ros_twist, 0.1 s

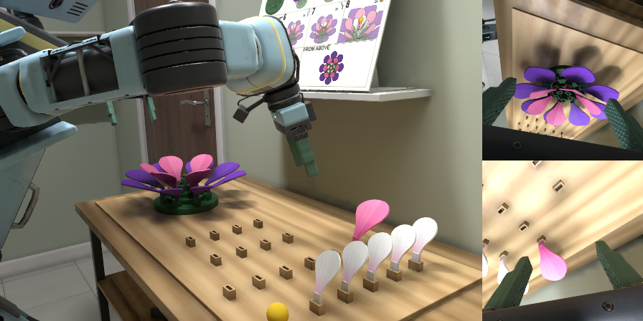R 530 -399 169, 27 -13 -95, 44 90 0, 80. L 401 203 226, 2 -44 -90, 100 8 -2, 110. Base. Camera 4 -1014 351, 52 83 -21, 84 -53 -4

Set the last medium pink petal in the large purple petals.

right_twist: {linear: {x: 0.182, y: -0.210, z: -0.019}, angular: {x: -0.04, y: -0.13, z: 0.98}}
right_gripper: {position: 0.080}
left_twist: {linear: {x: 0.000, y: 0.000, z: 0.000}, angular: {x: 0.00, y: 0.00, z: 0.00}}
left_gripper: {position: 0.110}
cmd_vel: {linear: {x: 0.000, y: 0.000}, angular: {z: 0.00}}
